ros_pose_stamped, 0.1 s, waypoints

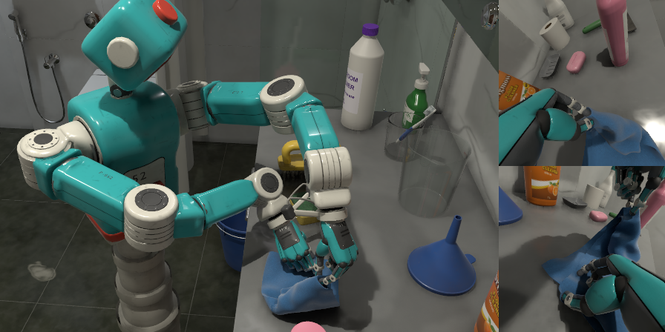R 397 149 9, 30 44 -85, 84 -55 1, 16, tips 11 13 82, 10 49 83, 4 29 49, -6 27 43, -14 26 39. L 479 70 99, -19 -27 -94, -98 0 20, 0, tips 8 -26 81, 11 -36 82, 4 -30 42, -6 -28 37, -14 -28 34. Camera 789 -336 654, -62 53 -58, 65 76 1
right_pose: {position: {x: 0.3972, y: 0.1490, z: 0.0095}, orientation: {x: -0.845, y: -0.459, z: -0.244, w: 0.127}}
right_gripper: {position: 0.0159}
right_thumb: {thumb_x: 0.0109, thumb_y: 0.0132, thumb_z: 0.0818}
right_index: {index_x: 0.0105, index_y: 0.0492, index_z: 0.0829}
right_middle: {middle_x: 0.0043, middle_y: 0.0287, middle_z: 0.0487}
right_ring: {ring_x: -0.0063, ring_y: 0.0265, ring_z: 0.0434}
right_little: {little_x: -0.0140, little_y: 0.0257, little_z: 0.0390}
left_pose: {position: {x: 0.4788, y: 0.0705, z: 0.0985}, orientation: {x: 0.705, y: -0.689, z: 0.028, w: 0.166}}
left_gripper: {position: 0.0000}
left_thumb: {thumb_x: 0.0077, thumb_y: -0.0260, thumb_z: 0.0814}
left_index: {index_x: 0.0111, index_y: -0.0358, index_z: 0.0818}
left_middle: {middle_x: 0.0042, middle_y: -0.0295, middle_z: 0.0418}
left_ring: {ring_x: -0.0062, ring_y: -0.0280, ring_z: 0.0370}
left_little: {little_x: -0.0141, little_y: -0.0278, little_z: 0.0339}

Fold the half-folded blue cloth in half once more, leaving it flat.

right_pose: {position: {x: 0.3974, y: 0.1491, z: 0.0070}, orientation: {x: -0.845, y: -0.460, z: -0.241, w: 0.128}}
right_gripper: {position: 0.0000}
right_thumb: {thumb_x: 0.0112, thumb_y: 0.0265, thumb_z: 0.0788}
right_index: {index_x: 0.0117, index_y: 0.0340, index_z: 0.0788}
right_middle: {middle_x: 0.0043, middle_y: 0.0287, middle_z: 0.0467}
right_ring: {ring_x: -0.0063, ring_y: 0.0265, ring_z: 0.0414}
right_little: {little_x: -0.0140, little_y: 0.0257, little_z: 0.0371}
left_pose: {position: {x: 0.4797, y: 0.0712, z: 0.0979}, orientation: {x: 0.705, y: -0.689, z: 0.027, w: 0.162}}
left_thumb: {thumb_x: 0.0115, thumb_y: -0.0389, thumb_z: 0.0763}
left_index: {index_x: 0.0125, index_y: -0.0256, index_z: 0.0774}
left_middle: {middle_x: 0.0041, middle_y: -0.0296, middle_z: 0.0418}
left_ring: {ring_x: -0.0063, ring_y: -0.0276, ring_z: 0.0373}
left_little: {little_x: -0.0137, little_y: -0.0269, little_z: 0.0340}
